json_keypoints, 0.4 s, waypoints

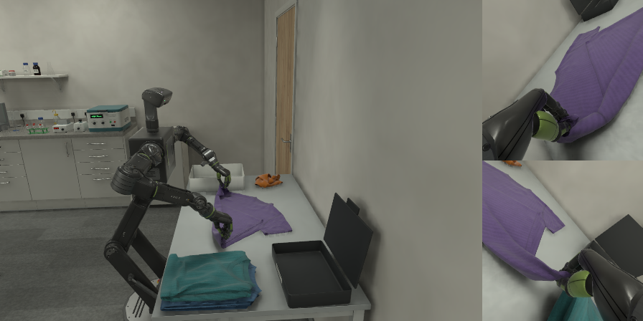R 379 -378 108, 5 2 -100, 91 42 5, 0, tips 15 47 123, 22 52 126, 5 47 126, -13 47 122, -27 49 110. L 364 277 79, 5 -2 -100, -91 41 -5, 1, tips 16 -37 125, 22 -53 126, 5 -52 126, -13 -50 122, -28 -52 110. Base. Camera 444 -1669 852, 2 95 -30, 100 -2 -2
{"right": {"points": [373.6, -380.0, 228.0, 370.4, -382.1, 107.7, 388.5, -373.8, 108.7], "thumb": [15.0, 47.1, 123.1], "index": [21.9, 51.7, 126.0], "middle": [5.5, 47.1, 125.6], "ring": [-12.5, 46.9, 122.0], "little": [-27.2, 49.2, 109.6]}, "left": {"points": [357.9, 279.9, 198.4, 354.5, 281.5, 78.0, 373.2, 273.1, 79.1], "thumb": [15.7, -36.9, 124.7], "index": [21.6, -52.8, 126.3], "middle": [4.6, -52.1, 126.4], "ring": [-12.8, -50.0, 121.9], "little": [-28.3, -52.1, 109.7]}, "base": [0.0, 0.0, 0.000]}

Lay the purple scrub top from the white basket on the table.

{"right": {"points": [373.8, -380.2, 228.0, 370.5, -382.3, 107.6, 388.7, -373.8, 108.7], "thumb": [20.6, 80.2, 102.5], "index": [18.5, 28.8, 114.9], "middle": [4.8, 35.9, 119.2], "little": [-27.1, 49.2, 109.6]}, "left": {"points": [400.1, 272.3, 246.8, 372.6, 280.6, 125.1, 439.8, 260.4, 128.8], "thumb": [15.5, -14.9, 124.5], "index": [20.5, -78.4, 124.7], "middle": [4.4, -78.0, 125.1], "ring": [-12.1, -77.9, 121.6], "little": [-27.9, -79.5, 109.8]}, "base": [0.1, 0.1, 0.000]}
